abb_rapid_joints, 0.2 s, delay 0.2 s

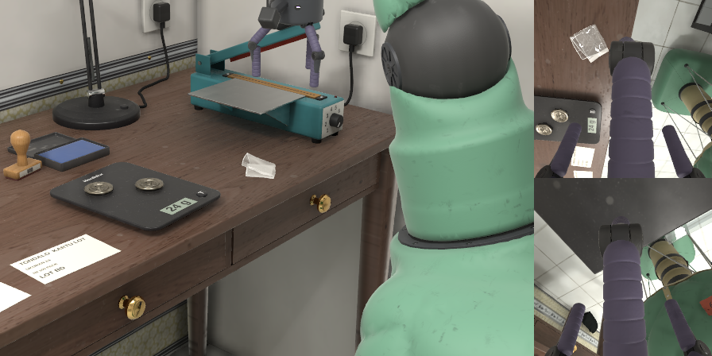R joints -32 28 23 101 -26 42 54, 414 61 924, 0 0 -100, 0 -100 0, 102. L joints 47 17 10 90 -18 50 1, 370 598 940, 0 0 -100, 62 -78 0, 102. Torso joints 208. Camera -733 -181 1328, 74 55 -38, 61 -79 3
T_ROB_R: MoveAbsJ [-32.4,28.1,22.8,101.2,-25.7,41.8,53.7], vmax, fine, tool0;
T_ROB_R: g_MoveTo 101.9;
T_ROB_L: MoveAbsJ [47.4,16.8,10.3,89.7,-17.6,49.5,1.1], vmax, fine, tool0;
T_ROB_L: g_MoveTo 102.0;
Set_torso [207.9];

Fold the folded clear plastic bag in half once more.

Stop;
